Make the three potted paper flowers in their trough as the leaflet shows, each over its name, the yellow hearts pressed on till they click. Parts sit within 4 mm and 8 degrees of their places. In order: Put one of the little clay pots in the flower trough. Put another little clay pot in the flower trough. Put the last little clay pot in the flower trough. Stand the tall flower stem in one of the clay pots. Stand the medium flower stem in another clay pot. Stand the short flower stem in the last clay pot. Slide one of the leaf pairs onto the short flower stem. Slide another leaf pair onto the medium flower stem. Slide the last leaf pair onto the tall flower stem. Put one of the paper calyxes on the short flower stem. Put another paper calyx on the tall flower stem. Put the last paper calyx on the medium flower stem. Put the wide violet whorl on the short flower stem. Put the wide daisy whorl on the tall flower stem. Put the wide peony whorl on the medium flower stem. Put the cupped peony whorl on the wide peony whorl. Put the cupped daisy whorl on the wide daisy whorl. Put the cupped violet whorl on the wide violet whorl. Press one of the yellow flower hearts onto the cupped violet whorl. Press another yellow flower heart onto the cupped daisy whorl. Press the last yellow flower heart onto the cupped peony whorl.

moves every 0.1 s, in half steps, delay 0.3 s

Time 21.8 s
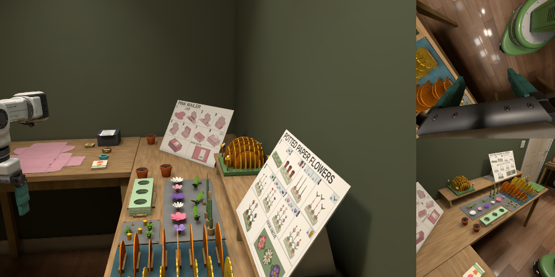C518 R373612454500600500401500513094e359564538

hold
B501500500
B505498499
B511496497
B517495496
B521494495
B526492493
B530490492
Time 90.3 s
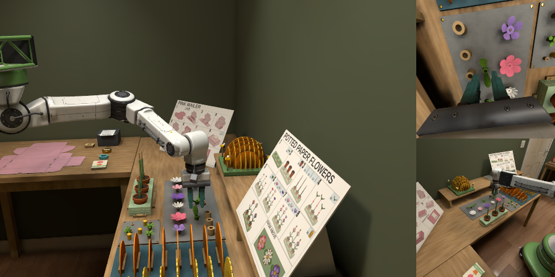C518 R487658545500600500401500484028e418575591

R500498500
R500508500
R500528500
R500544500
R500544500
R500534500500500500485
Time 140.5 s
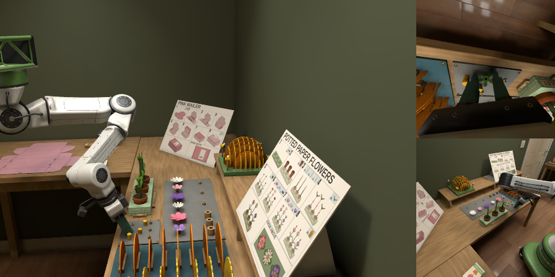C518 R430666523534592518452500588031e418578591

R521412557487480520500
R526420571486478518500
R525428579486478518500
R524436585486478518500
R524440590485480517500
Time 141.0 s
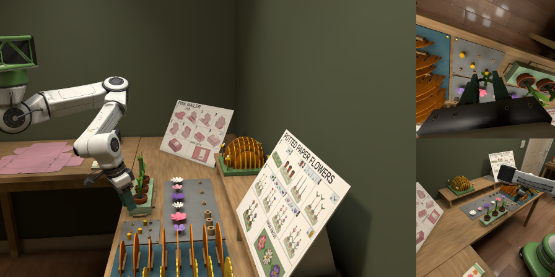C518 R433646531521597514442501582031e409562604

R520446593485480517500
R517450595484480515500
R514454597484478515500
R509456601484478515500
R506460601483480513500
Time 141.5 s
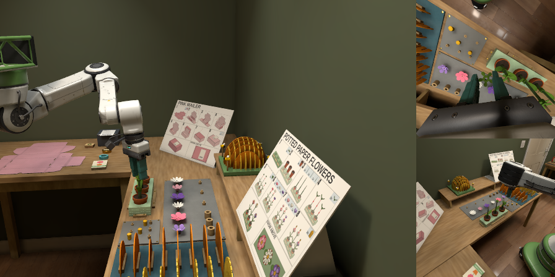C518 R438629554505600503428501569031e389551621

R503464603483480513500
R499468604484480512500
R494472605483478511500
R488480607480478510500
R486488607480480510500
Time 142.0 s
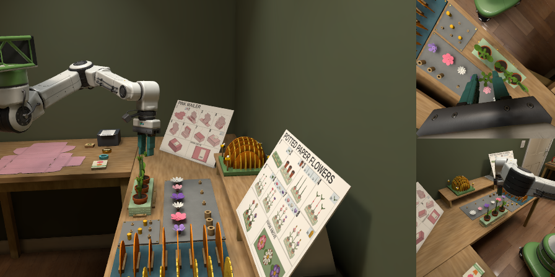C518 R440618580494599486416502554031e370550631

R479504601482480509500
R478520593482480509500
R481540565485484507500
R491548532489490506500
R497536510494494502500
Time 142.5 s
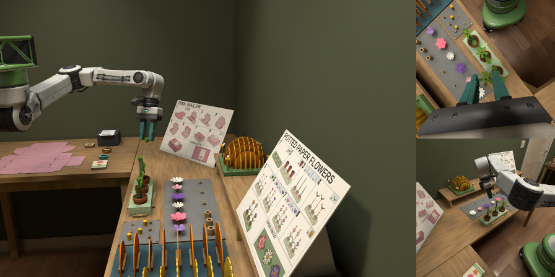C518 R436614607490594468407503537031e357555637

R500518503
hold
hold
hold
hold
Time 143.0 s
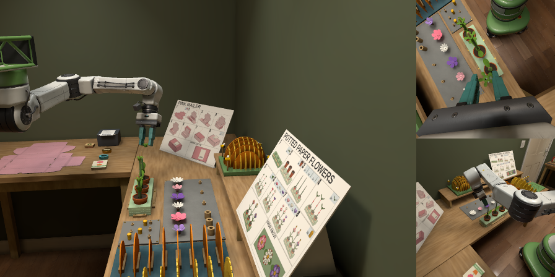C518 R433623616490590458404502528031e353564639

hold
R500500497
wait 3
R484502482
R470504467501498502500
R475510474
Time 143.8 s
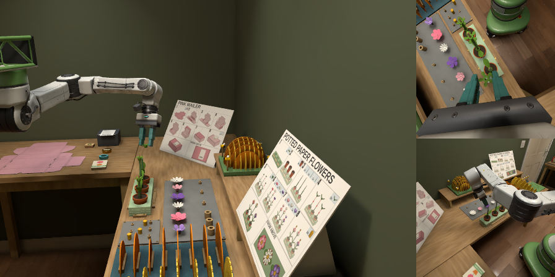C518 R433623616490590458404502528031e354563639

R492514489
R500516500
R500514500
hold
hold
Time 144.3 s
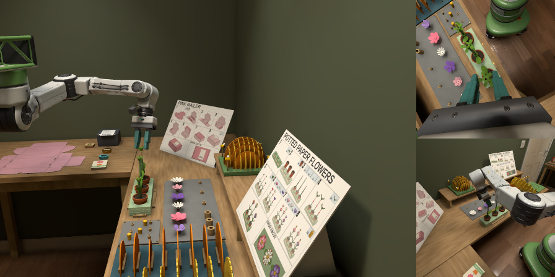C518 R429625611490591459404502527031e350564640

R500500500
hold
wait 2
R500520500
R500540500
R500536500
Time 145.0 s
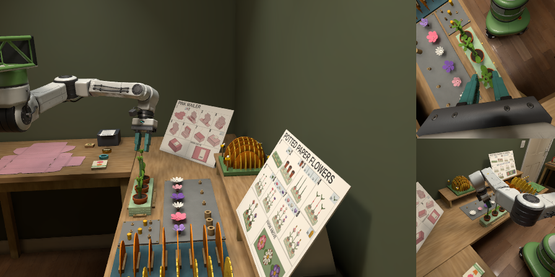C518 R430627611490590459404502527031e350565640

R500514500502500499510
R500502500
hold
hold
hold
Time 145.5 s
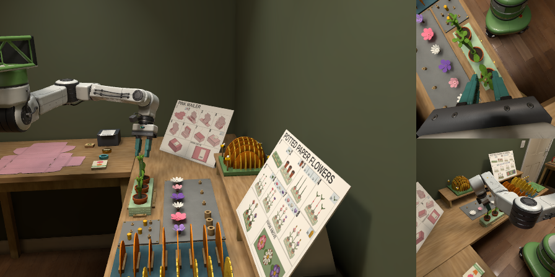C518 R430633611490591459404502527031e350568640

hold
hold
hold
R499480498
R502456499500500500526
R510430493506498498500
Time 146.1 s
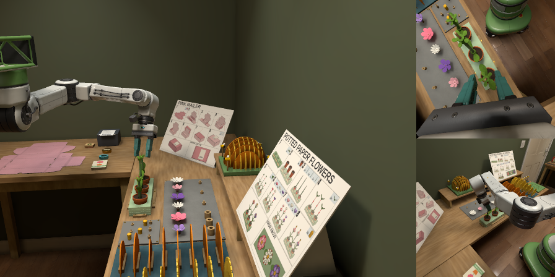C518 R430633611490591459404502527041e350568640

R522422483512498496500
R543450464516498495500e541448484
R563494447518498497500
R572536440518498497500
R572560440518498494500
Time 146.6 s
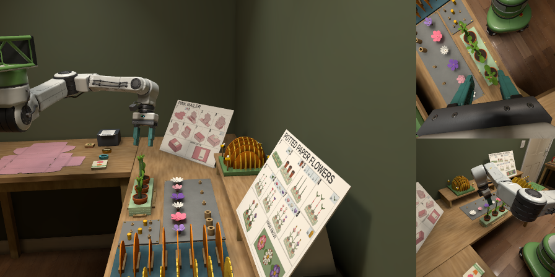C518 R434619608493594466403502526062e354558638

R568574443518498494500
R564580446519498495500
R562586450519498495500
R561588451518498494500
R556592455518498494500
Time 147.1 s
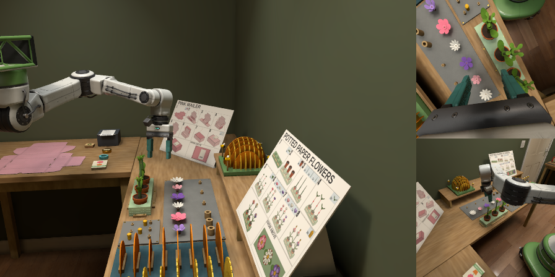C518 R451631595495598480403501525067e371559633

R551594461519498495500
R537584472516498495500
R521566484512498496500
R509538496
R503516498
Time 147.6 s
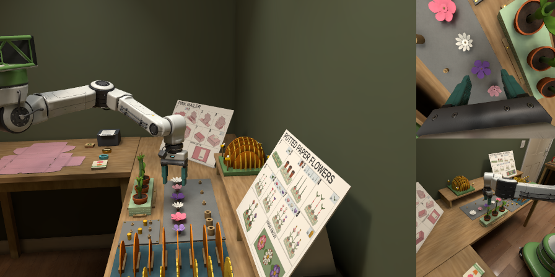C518 R467656583499600497403500523067e393571621

hold
hold
hold
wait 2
R498498501
hold
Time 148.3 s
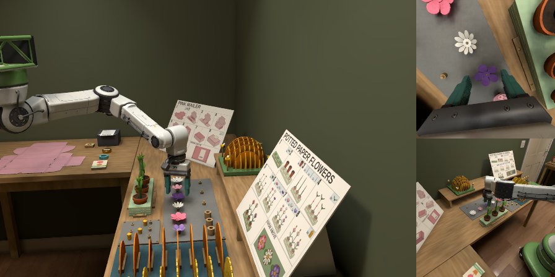C518 R468661583500600500403500523067e395574619

hold
R500500500
hold
hold
R500514500502500499500
R500526500502500499491
R500522500
R500508500
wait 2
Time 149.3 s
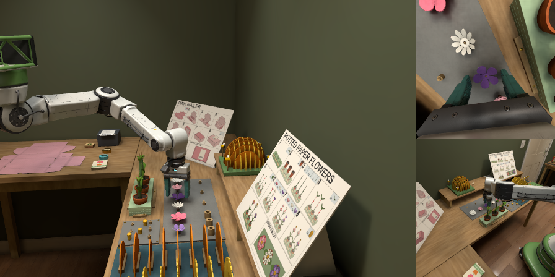C518 R468665583500600500403500522067e395576619

hold
hold
hold
R500500500
hold
hold
R500500500500500500496
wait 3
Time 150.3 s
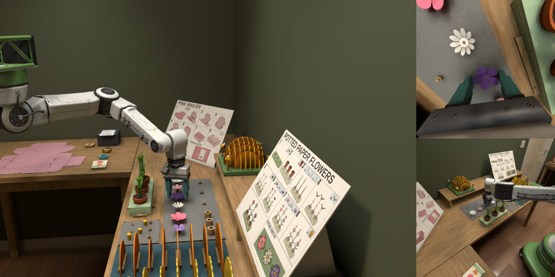C518 R468665583500600500403500523058e395576619

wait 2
R499482498
R498460497
R485432494
R467414490
R448406484
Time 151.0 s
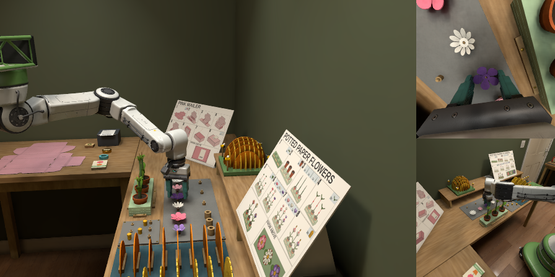C518 R468664583500600500403500523054e395576619

R436408479
R429412476
R425416474
R422422474
R423432475
